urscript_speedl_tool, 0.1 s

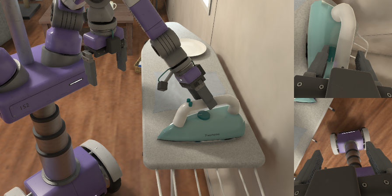R -108 403 649, 0 100 0, -69 0 -73, 94. L 186 524 672, 59 75 -30, 21 -50 -84, 58. Camera 1533, 0 60 80, 100 0 0

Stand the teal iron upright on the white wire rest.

speedl(in_tool([0.000, 0.000, 0.000, 0.00, 0.00, 0.00]), a=5) # right
rq_move(0) # right
speedl(in_tool([-0.001, 0.002, 0.009, 0.00, 0.00, 0.00]), a=5) # left
rq_move(98) # left
